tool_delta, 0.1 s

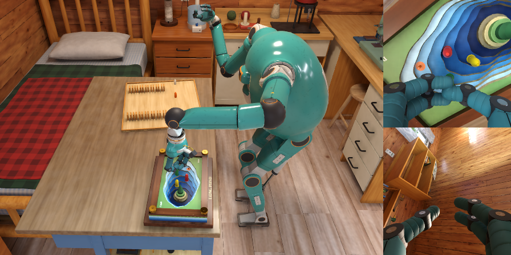R 45 578 1742, -42 -56 -72, 87 -47 -15, 20, tips 0 -20 145, 12 18 147, -12 18 147. L -49 862 836, 0 100 0, -64 0 -77, 0, tips 0 2 124, 12 -1 127, -12 -1 127. Base. Camera 1765, 0 62 78, 100 0 0

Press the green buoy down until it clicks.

R500500501500500500501i500500500m500501500 L494493487501500500500t500499499i500500499m500500499 B500500500
